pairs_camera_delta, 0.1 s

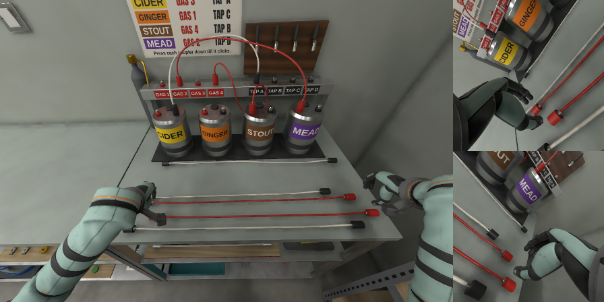R 412 121 474, 13 63 76, 11 -77 62, 35, tips 13 16 105, 17 63 105, 3 63 105. L -228 157 498, -17 68 71, 8 73 -68, 35, tips 12 -16 104, 18 -63 105, 3 -63 106. Base. Head 0 32. Camera 540, -3 -72 -70

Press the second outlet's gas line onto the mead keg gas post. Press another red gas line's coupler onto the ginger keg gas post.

R: position x=+10 y=+8 z=+6 rotation rx=-1.3 ry=+0.1 rz=-2.0 grip=-1 thumb thumb_x=+0 thumb_y=+0 thumb_z=+0 index index_x=+0 index_y=+0 index_z=+0 | L: position x=-1 y=+5 z=+5 rotation rx=-0.1 ry=-0.1 rz=+1.1 grip=+1 thumb thumb_x=+0 thumb_y=+0 thumb_z=+0 index index_x=+0 index_y=+0 index_z=+0 middle middle_x=+0 middle_y=+1 middle_z=+0 | base forward=+0 left=+0 turn_left=+0.0 | head pan=-0.1 tilt=+0.0
